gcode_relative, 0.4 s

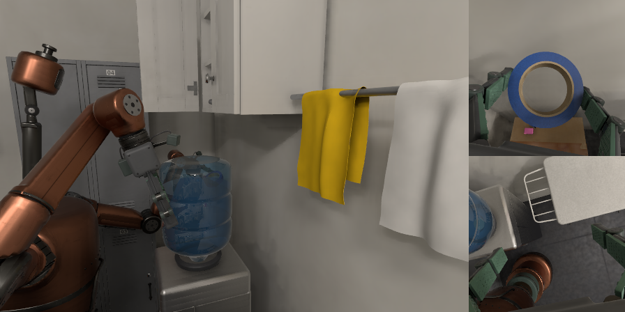R 442 -421 1319, 34 0 -94, 0 -100 0, 138. L 789 419 1162, 82 15 -55, -7 -93 -36, 111. Camera 381 -1054 1574, 34 92 -18, 94 -34 0

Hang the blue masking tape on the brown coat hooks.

T2 G91 G1 X3.9 Y-2.8 Z94.1 A-8.0 B-14.1 C2.9 S101.1
